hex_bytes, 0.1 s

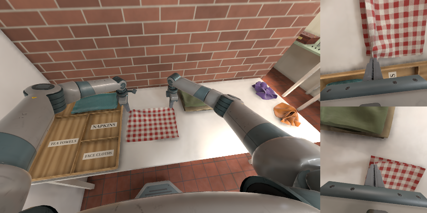R 87 713 584, 0 100 0, 14 0 -99, 2. L -248 712 548, 0 100 0, 13 0 -99, 2. Base. Head -7 51. Camera 1582, 0 78 63, 100 0 0

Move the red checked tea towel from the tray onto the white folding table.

8008047FA800800800FFF7FF8077F8800800800F95800800800800800
